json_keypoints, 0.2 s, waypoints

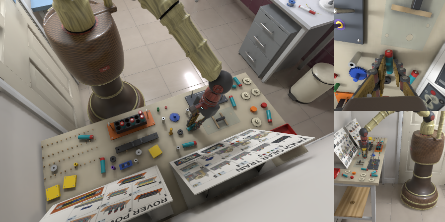R 767 196 26, 1 -25 -97, 100 1 1, 17. Base. Camera 963 -107 774, -38 28 -88, 57 82 2
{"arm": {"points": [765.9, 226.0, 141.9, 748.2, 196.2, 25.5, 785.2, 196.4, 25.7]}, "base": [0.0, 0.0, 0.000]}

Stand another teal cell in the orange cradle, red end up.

{"arm": {"points": [765.8, 225.1, 167.6, 756.5, 196.2, 51.1, 776.7, 196.1, 51.2]}}
